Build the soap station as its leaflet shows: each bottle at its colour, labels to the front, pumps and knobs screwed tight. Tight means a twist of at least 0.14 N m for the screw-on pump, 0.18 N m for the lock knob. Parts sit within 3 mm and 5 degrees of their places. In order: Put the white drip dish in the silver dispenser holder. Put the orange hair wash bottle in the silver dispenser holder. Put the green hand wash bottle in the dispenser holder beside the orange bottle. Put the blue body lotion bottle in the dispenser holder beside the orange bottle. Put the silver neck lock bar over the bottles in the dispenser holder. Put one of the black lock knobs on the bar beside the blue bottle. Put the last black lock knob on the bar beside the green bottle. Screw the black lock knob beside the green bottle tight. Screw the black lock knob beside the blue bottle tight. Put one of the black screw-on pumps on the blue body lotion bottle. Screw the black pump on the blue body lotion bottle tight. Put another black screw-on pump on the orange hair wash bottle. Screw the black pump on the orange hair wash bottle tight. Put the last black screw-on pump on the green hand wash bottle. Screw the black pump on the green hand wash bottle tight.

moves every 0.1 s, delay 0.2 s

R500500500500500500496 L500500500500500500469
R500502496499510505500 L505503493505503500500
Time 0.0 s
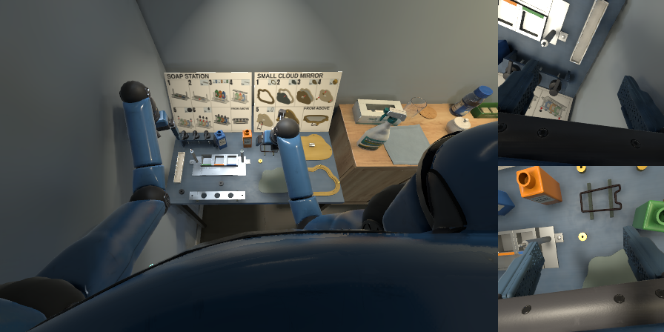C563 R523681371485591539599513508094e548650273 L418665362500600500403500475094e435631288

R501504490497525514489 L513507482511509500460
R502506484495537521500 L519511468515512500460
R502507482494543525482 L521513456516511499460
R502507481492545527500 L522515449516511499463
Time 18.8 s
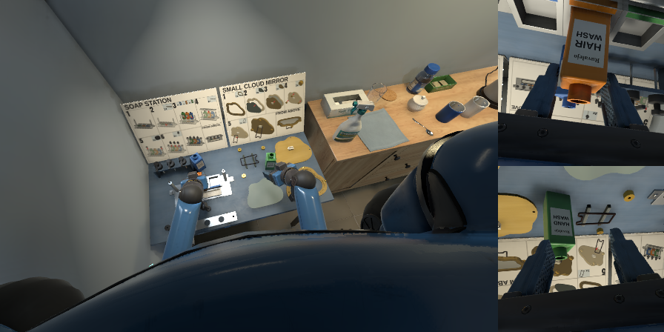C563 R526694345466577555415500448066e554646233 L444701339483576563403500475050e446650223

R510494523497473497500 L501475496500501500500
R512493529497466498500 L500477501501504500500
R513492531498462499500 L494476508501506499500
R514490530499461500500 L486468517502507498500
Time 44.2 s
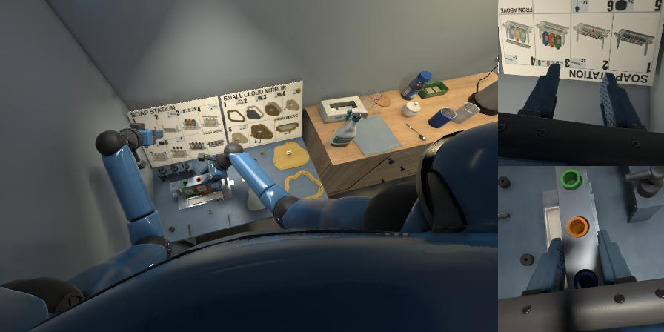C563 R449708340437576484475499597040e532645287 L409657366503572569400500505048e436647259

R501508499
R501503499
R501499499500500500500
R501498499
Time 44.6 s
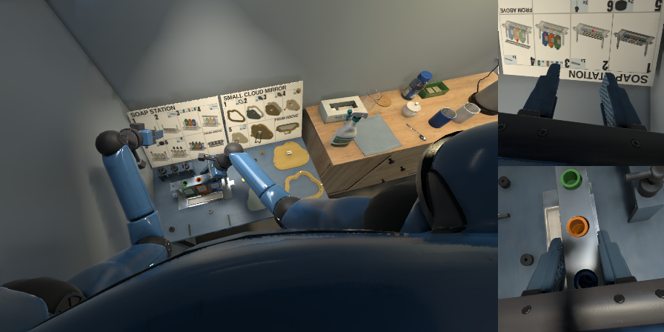C563 R450708340437576484475499597040e532645286 L409658366503572569400500505048e436647258

hold
hold
hold
hold
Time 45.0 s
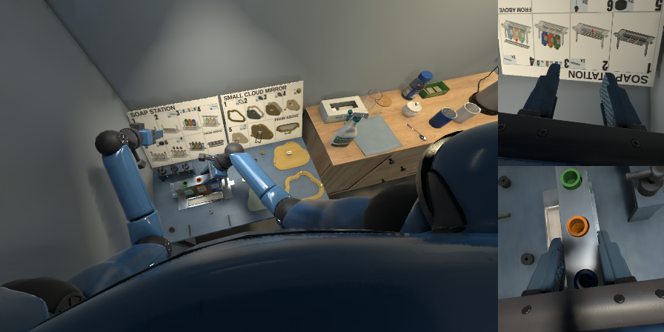C563 R450708339437576484475500597040e533645285 L409658366503572569400500505048e436647257

hold
R500501501
R500502500
R500502500500500502500
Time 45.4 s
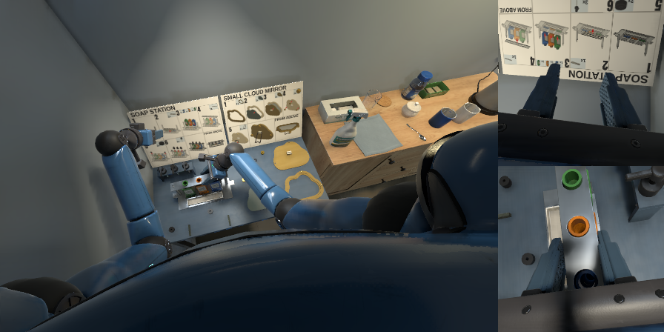C563 R450707339437576484475499597040e533645285 L409658366503572569400500505048e436647258

R500503499499500503500
R500504500499500503500
R500504500500500503500
R500503500500500502500
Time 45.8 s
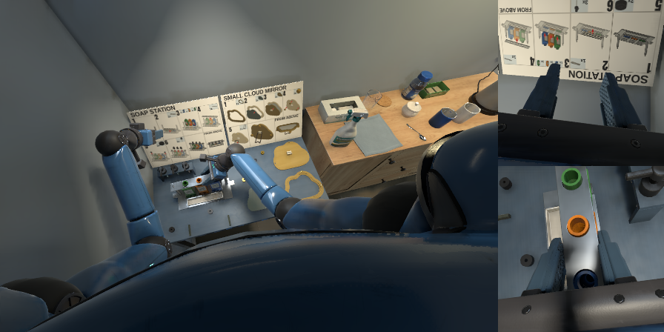C563 R450709339434573483475500597040e533645285 L409658366503572569400500505048e436647258

R501503500
R501501500500500500500
R500501500
hold
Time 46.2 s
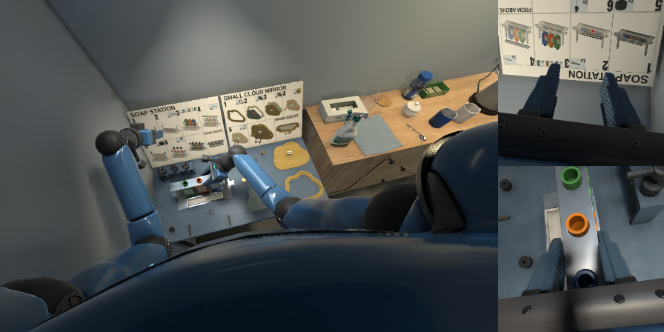C563 R450710339432571483475499597040e534645286 L409658366503572569400500505048e436647258

hold
R500500500500500500514
R500500500500500500510
hold
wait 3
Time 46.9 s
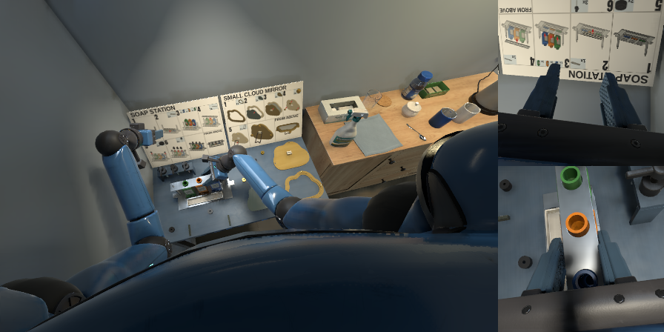C563 R450710339432571483475499597043e534645286 L409658366503572569400500505048e436647258

R501498500 L500501498500498499500
R503489500501500499500 L501509489497491493500
R506481499503497499500 L501518479494482486500
R506484494513485497500 L501525470492473481500
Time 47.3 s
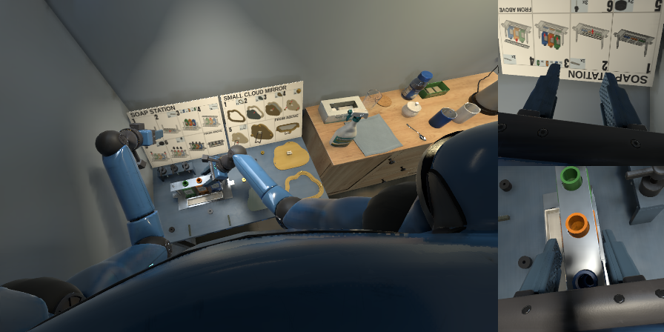C563 R450710339432571483475499597050e534645286 L409658365503572569400501503048e437647257

R506492486523473495503 L501530464491467478500
R505498476528466493500 L501532462491464478500
R505502469528462491500 L501533462491462480500
R506508467524461488500 L501533461491461481500
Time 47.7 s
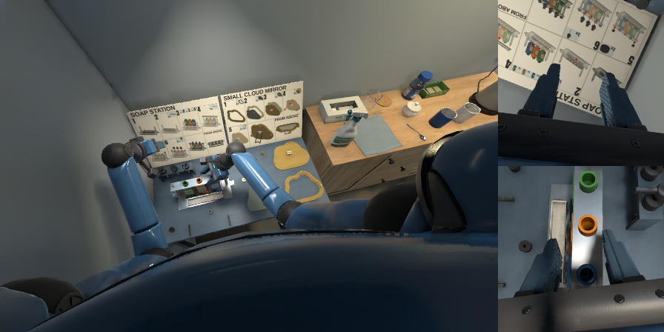C563 R453704336439577484454482587050e535647282 L410669353499579561410526465048e440649248

R506514467521462486497 L501532461491461481500
R504521469519462486500 L501532462492461482500
R501526472518460486500 L501532462492460483500
R499528476516457486500 L501532461491460484500
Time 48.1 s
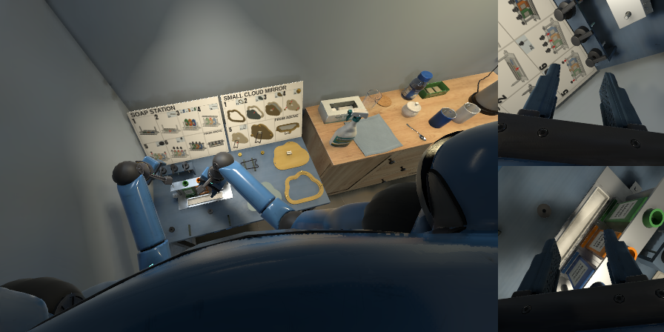C563 R455707322462592487412469536053e536648275 L411683336493588547456539419048e445651237

R499526480513456486500 L501532461491460485500
R500521486509460487500 L502533462492459486500
R501513493506467489500 L502532462492458487500
R501506497503481494500 L503531462491458488500
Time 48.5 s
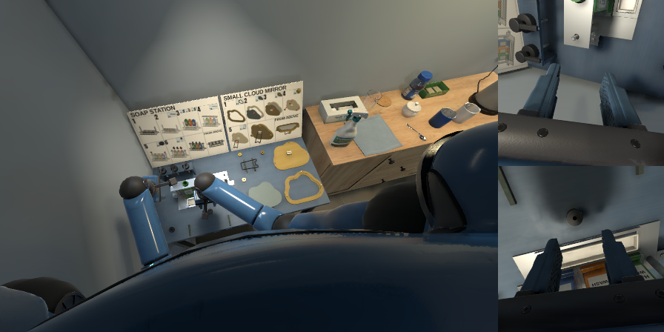C563 R455718312486599495404485477048e530647273 L411696321492594532512533406048e449651229

R500501499501494498500 L504531462491459489500
L503531463491459491500
L503529464491460493500
R500500500 L502524470492466496500
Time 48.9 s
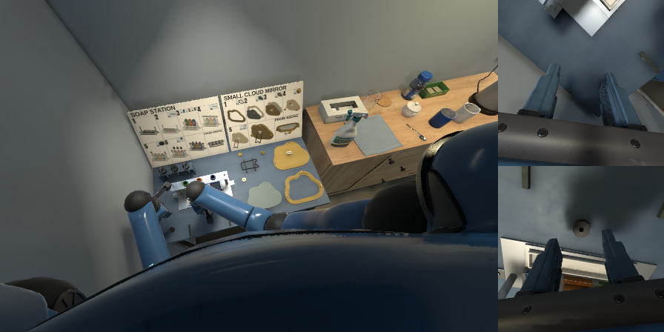C563 R456723309500600500420500440048e525646274 L413712302496599513577511437048e452650224

L502518478494475499500
L501509488497487500500
L500502496499496500500
hold
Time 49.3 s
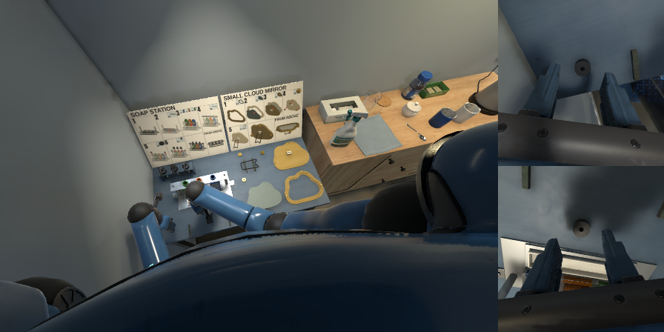C563 R456723309500600500420500440048e525646274 L414723289500600501598500483048e454650221

hold
hold
R500512500500500500494 L501511500500500500494
R500523500500500500490 L501523500500500500490
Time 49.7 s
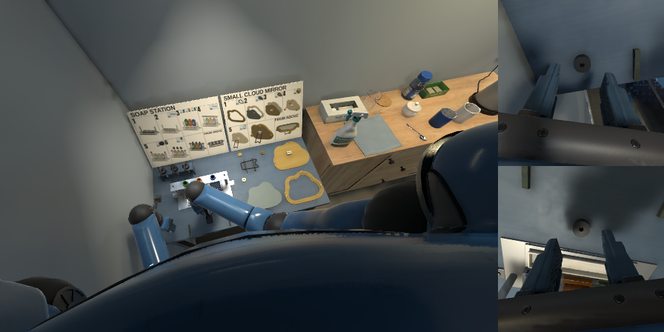C563 R456723309500600500420500440048e525646274 L414723288500600500599500486048e455649221

R500525500 L501525500
R500521500 L500521500
R501516499 L500515499
R501511499500499501500 L500510499
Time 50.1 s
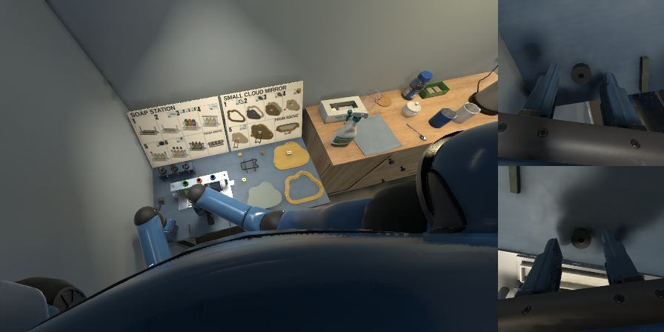C563 R456732309500600500420500440045e522645275 L414732288500600500599500486041e454650222

L501505500
R500501500
L500500500
R500500500500500500475 L500500500500501500474
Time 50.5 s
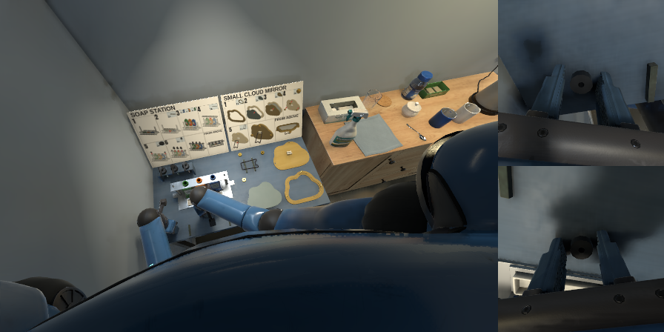C563 R456736309499600500420500440038e521644276 L414736288500600500599500486038e453650224

hold
hold
hold
hold
